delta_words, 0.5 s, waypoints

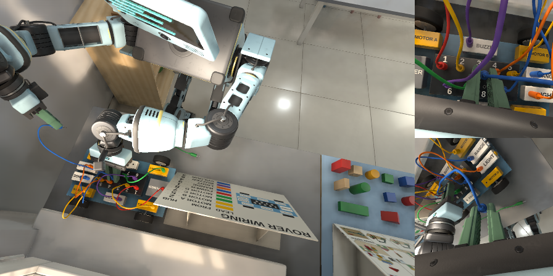R -408 571 281, 26 94 -22, -68 34 65, 12. L -276 722 160, -15 85 -50, -96 0 29, 12. Base. Camera 1565, 4 92 39, 100 -5 0

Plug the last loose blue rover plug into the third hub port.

R left 1 down 30 near 3 tipnear 4 ccw 5 tipleft 6 close 12 L right 4 down 14 near 10 tipaway 0 close 12 B500500500
